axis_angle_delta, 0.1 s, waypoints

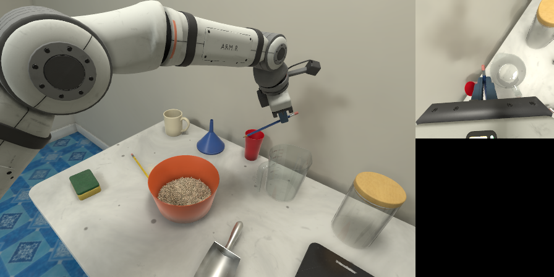R 483 -661 252, 26 -46 -85, -95 6 -32, 6. Camera -44 -387 556, 82 -10 -57, -10 -99 2

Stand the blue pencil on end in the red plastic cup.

position: 7.1 -0.6 1.1; rotation: -0.89 0.45 0.04 17.8; gripper: 0.0
